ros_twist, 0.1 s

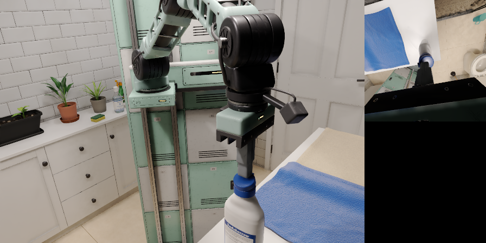R 832 99 237, 0 0 -100, 72 -70 0, 0. Camera 1227 -5 499, -93 -1 -38, 2 100 -6

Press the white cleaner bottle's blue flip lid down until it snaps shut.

twist: {linear: {x: -0.003, y: -0.002, z: -0.011}, angular: {x: 0.00, y: 0.00, z: 0.00}}
gripper: {position: 0.000}
